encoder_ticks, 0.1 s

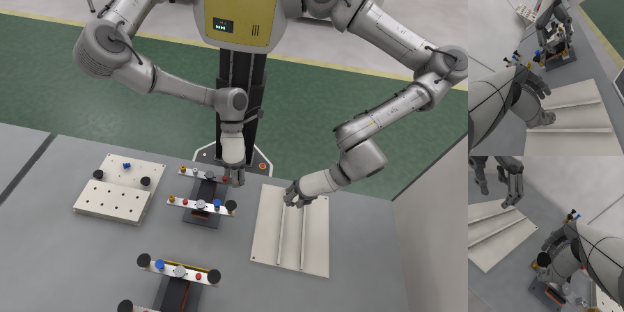R joints 86 21 -115 119 24 -74 130, 494 94 130, 3 7 -100, 98 21 5, 44, tips 14 20 134, 26 81 136, 7 81 135, -11 44 68. L joints 36 74 -54 117 87 -43 -26, 540 295 134, 0 0 -100, -37 93 0, 40, tips 14 -23 134, 26 -79 135, 7 -79 135, -11 -43 71. Torso joints 884. Base. Camera 968 138 860, -59 -8 -80, -20 98 5
3029,2290,738,3404,2318,1210,3533,44,14,20,134,26,81,136,7,81,135,-11,44,68,2459,2888,1428,3378,3041,1559,1748,40,14,-23,134,26,-79,135,7,-79,135,-11,-43,71,884,0,0,2048

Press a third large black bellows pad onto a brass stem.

3031,2294,739,3409,2318,1209,3532,44,14,20,134,26,82,135,7,80,135,-11,43,70,2459,2888,1428,3378,3041,1559,1748,40,14,-23,134,26,-79,135,7,-79,135,-11,-43,71,884,0,0,2048
